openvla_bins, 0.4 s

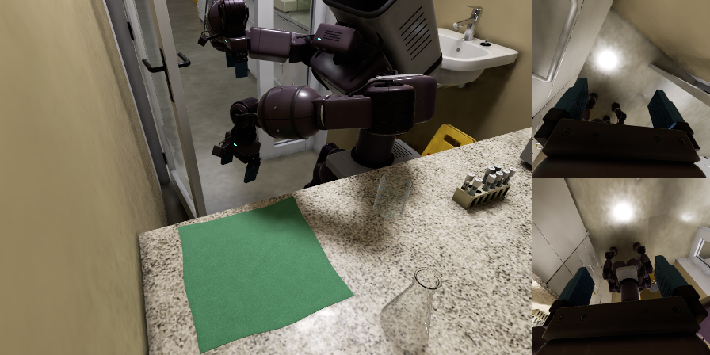R -97 -362 1048, 2 78 63, -36 -58 73, 94. L -81 -27 917, -18 81 56, -69 -51 51, 94. Camera 1468, -2 -78 -63

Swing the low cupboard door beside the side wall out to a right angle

128 128 128 128 128 128 255 102 120 141 99 118 139 255
